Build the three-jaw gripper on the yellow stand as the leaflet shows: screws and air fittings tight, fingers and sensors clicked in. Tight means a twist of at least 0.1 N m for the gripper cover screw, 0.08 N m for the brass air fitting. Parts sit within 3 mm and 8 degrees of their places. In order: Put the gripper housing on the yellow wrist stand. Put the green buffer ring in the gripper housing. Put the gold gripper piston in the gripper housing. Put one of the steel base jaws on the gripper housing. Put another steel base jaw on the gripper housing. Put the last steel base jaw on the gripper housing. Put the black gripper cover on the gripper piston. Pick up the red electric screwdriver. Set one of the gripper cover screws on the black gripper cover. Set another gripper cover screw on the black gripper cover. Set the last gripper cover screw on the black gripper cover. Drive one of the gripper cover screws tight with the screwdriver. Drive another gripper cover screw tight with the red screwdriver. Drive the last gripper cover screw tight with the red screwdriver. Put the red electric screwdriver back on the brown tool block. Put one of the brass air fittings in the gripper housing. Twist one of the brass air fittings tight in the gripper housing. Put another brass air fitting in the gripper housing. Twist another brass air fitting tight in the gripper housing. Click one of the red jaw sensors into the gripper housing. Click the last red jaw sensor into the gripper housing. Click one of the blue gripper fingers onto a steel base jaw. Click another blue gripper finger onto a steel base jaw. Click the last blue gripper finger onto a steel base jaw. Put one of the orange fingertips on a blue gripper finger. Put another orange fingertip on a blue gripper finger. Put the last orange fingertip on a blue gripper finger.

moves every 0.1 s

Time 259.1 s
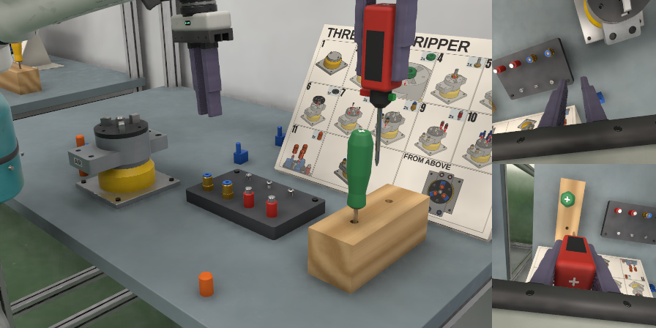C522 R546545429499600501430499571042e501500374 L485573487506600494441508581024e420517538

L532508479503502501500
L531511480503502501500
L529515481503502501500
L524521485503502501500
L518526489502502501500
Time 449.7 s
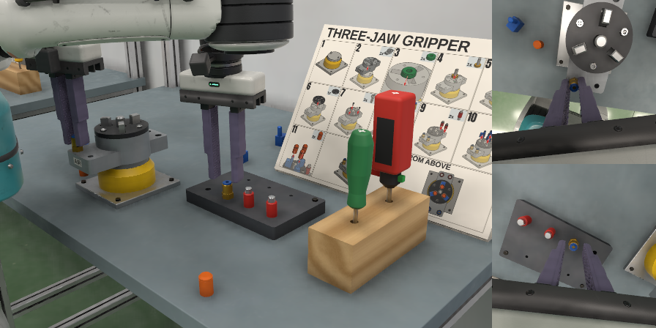C522 R492593458498600500410498544031e503516385 L427580475502600499589498455016e409530546

hold
hold
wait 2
L500500500500499500515
L500500500500499500510
L500500500500500500500
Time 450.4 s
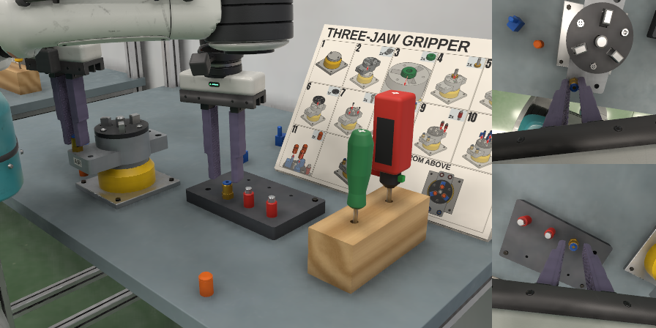C522 R492593458498600500410498544031e503516385 L427580475502600499590498457026e409530546

hold
hold
hold
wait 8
R500502500 L500498500e500495501
R501503499 L500496500e500489502
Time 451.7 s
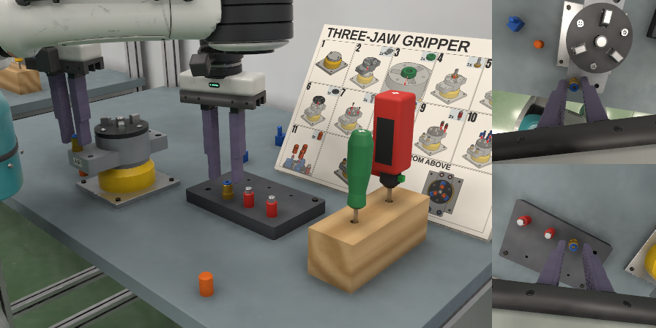C522 R492593458498600500410498544031e503516385 L427579475502600499590498456026e409529546

R501505499 L501493500e501486502
R500506500 L501491500e502486501
R499507500 L501488499e502484501
R500506500 L500487499e501483501
R500506500 L499492500500499500500e500485500
